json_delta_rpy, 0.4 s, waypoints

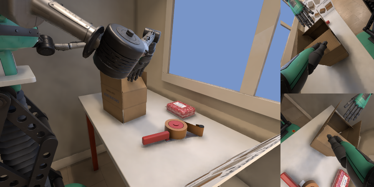R 479 -134 245, -1 -27 -96, 4 96 -27, 27, tips 56 104 74, 26 143 97, 3 150 106, -17 142 102, -40 123 85. L 487 251 218, 0 10 -99, -4 99 10, 28, tips 55 -104 74, 27 -143 97, 5 -151 105, -18 -143 100, -40 -123 85. Base. Camera 39 -647 435, 61 72 -34, 77 -64 1

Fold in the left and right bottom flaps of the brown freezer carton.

{"right": {"position": {"x": 0.7, "y": 22.4, "z": -20.0}, "rotation": {"roll": -10.5, "pitch": 0.4, "yaw": 0.5}, "grip": 0.31, "thumb": {"thumb_x": 0.0, "thumb_y": 0.3, "thumb_z": 0.1}, "middle": {"middle_x": 1.9, "middle_y": 5.1, "middle_z": -6.4}, "ring": {"ring_x": -0.8, "ring_y": 3.2, "ring_z": -4.2}, "little": {"little_x": 0.0, "little_y": -0.1, "little_z": 0.1}}, "left": {"position": {"x": 3.2, "y": -39.1, "z": -49.0}, "rotation": {"roll": -10.3, "pitch": -0.4, "yaw": 0.1}, "grip": 0.32, "thumb": {"thumb_x": 0.7, "thumb_y": -0.5, "thumb_z": 0.1}, "index": {"index_x": 0.1, "index_y": -0.3, "index_z": -0.3}, "middle": {"middle_x": -1.0, "middle_y": -3.8, "middle_z": -3.9}, "ring": {"ring_x": 0.5, "ring_y": -2.4, "ring_z": -3.1}, "little": {"little_x": 0.0, "little_y": -0.1, "little_z": -0.1}}, "base": {"forward": 0.0, "left": -0.1, "turn_left": 0.0}}
